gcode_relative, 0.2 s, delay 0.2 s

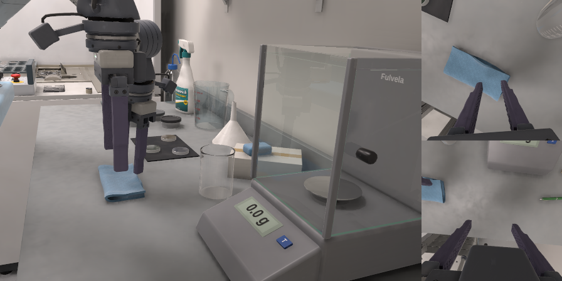R 549 -410 1065, 0 0 -100, 2 -100 0, 80. L 605 -199 964, -5 13 -99, 51 -85 -14, 36. Camera 483 -924 1243, 36 89 -30, 93 -36 4

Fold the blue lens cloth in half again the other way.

T2 G91 G1 X-4.4 Y-7.3 Z-4.6 A0.6 B0.6 C-10.5 S35.8
